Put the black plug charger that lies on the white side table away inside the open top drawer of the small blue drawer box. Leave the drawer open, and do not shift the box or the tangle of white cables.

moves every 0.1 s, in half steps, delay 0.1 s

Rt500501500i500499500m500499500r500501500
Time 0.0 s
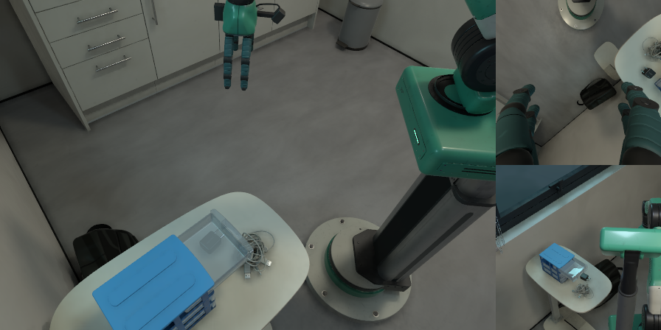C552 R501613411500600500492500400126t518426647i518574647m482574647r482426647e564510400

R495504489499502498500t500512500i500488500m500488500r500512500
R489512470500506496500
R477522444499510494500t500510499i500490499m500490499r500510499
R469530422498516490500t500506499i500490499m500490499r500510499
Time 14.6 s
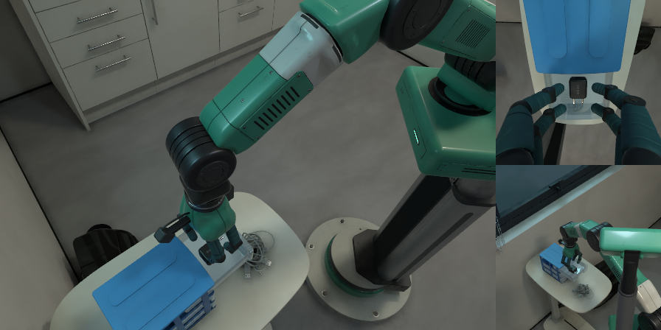C552 R490641315499600499431500573041t519472646i518528647m482528646r482472646e548542347

R548416524
R554440528
R551462525
R536480517
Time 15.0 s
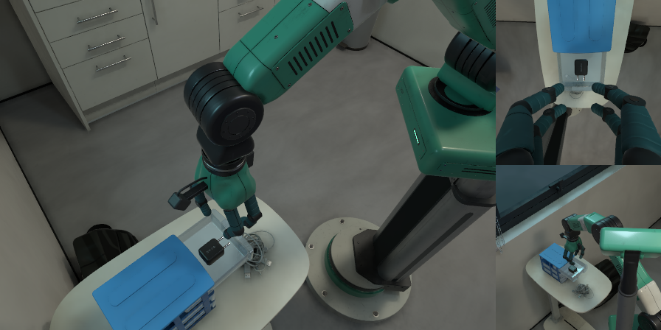C552 R498625319499600499431500573041t519472646i518528647m482528646r482472646e557526352

R517494508
hold
hold
R500500500
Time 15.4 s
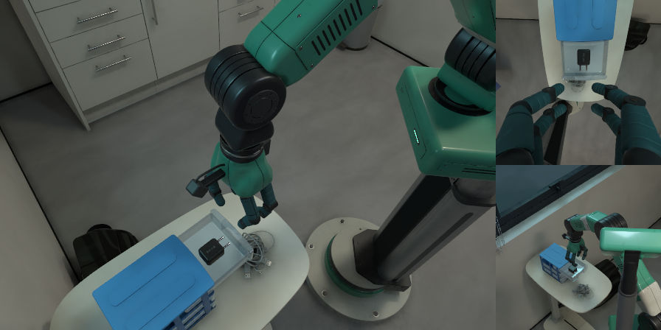C552 R503622321499600499431500573041t519472646i518528647m482528646r482472646e560522354

hold
hold
hold
hold
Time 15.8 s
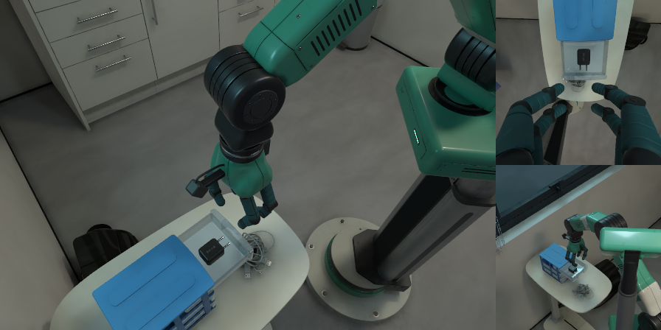C552 R503622321500600499431500573041t519472646i518528647m482528646r482472646e560522354

hold
hold
hold
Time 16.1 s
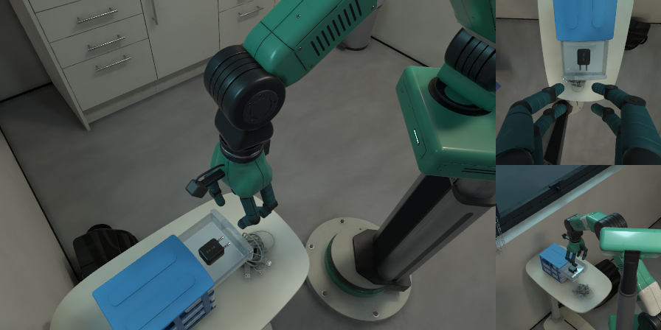C552 R503622321500600499431500573041t519472646i518528647m482528646r482472646e560522354

hold
hold
hold
hold
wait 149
done
